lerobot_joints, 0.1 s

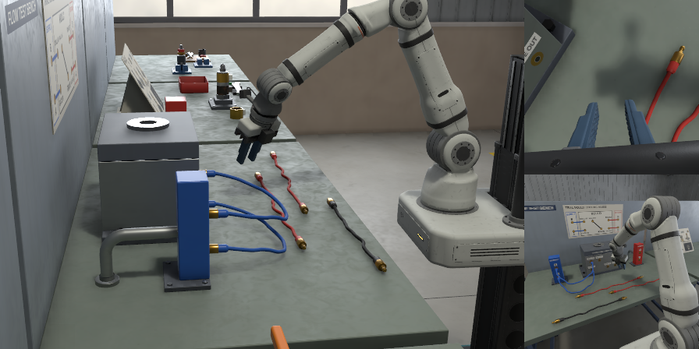R joints -4 20 107 -31 43 77, 607 -39 110, 26 -33 -91, -79 -61 -1, 30. Torso joints 426. Camera 784 1684 630, -12 -94 -31, -99 12 1
{"j1.pos": -4.1, "j2.pos": 19.5, "j3.pos": 106.8, "j4.pos": -30.7, "j5.pos": 43.2, "j6.pos": 77.2, "grip.pos": 28, "t1.pos": 426.4}

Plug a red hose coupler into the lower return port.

{"j1.pos": -1.2, "j2.pos": 19.8, "j3.pos": 108.0, "j4.pos": -32.1, "j5.pos": 44.5, "j6.pos": 84.3, "grip.pos": 28, "t1.pos": 426.4}
